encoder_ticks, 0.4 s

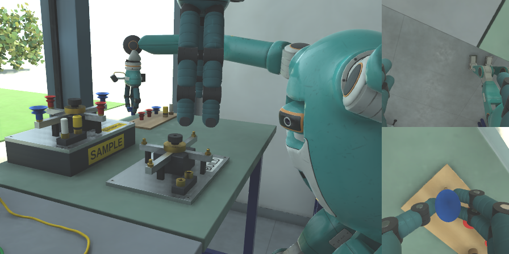R joints 111 66 -84 55 102 -87 74, 644 -376 885, 0 1 -100, 50 -87 -1, 14, tips 0 -15 143, 12 17 145, -12 15 145. L joints 44 129 -9 95 127 -97 101, 392 465 1088, 0 0 -100, 0 -100 0, 126, tips 0 75 145, 12 -74 147, -12 -74 147. Torso joints 389. Base. Camera 390 826 1150, 3 -96 -26, -100 -4 3
3309,2795,1093,2677,3204,1060,2890,14,0,-15,143,12,17,145,-12,15,145,2553,3514,1950,3128,3494,943,3199,126,0,75,145,12,-74,147,-12,-74,147,389,0,0,2048

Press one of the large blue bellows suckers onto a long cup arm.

3350,2808,1063,2764,3225,1065,2954,0,0,10,130,12,-6,135,-12,-4,135,2551,3513,1950,3129,3494,944,3200,126,0,75,145,12,-74,147,-12,-74,147,390,0,0,2048
